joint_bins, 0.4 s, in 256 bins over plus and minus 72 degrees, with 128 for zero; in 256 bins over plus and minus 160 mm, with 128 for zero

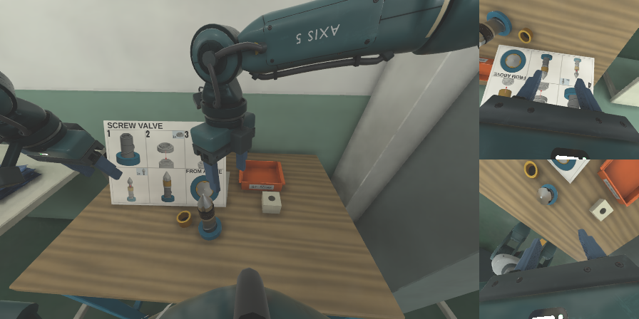R joints 129 7 -105 97 -51 79 26, 358 40 266, 0 -1 -100, 81 -59 0, 70. L joints 116 85 -92 128 -85 92 -141, 373 339 244, 32 -3 -95, 8 100 0, 63. Torso joints 353. Base. Camera 116 5 494, 79 4 -61, 5 -100 0

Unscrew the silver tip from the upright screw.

130 103 111 110 141 112 198 162 127 135 128 131 126 126 125 146 128 128 128 128
